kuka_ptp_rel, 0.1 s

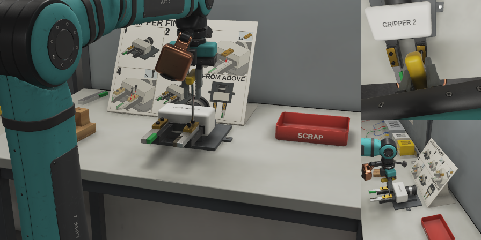R joints 11 -8 104 0 85 166, 562 -93 153, 0 0 -100, 6 -100 0, 17. Base. Camera -666 -395 536, 91 25 -34, 26 -97 -2

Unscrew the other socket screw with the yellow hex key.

GRIP(0.0)
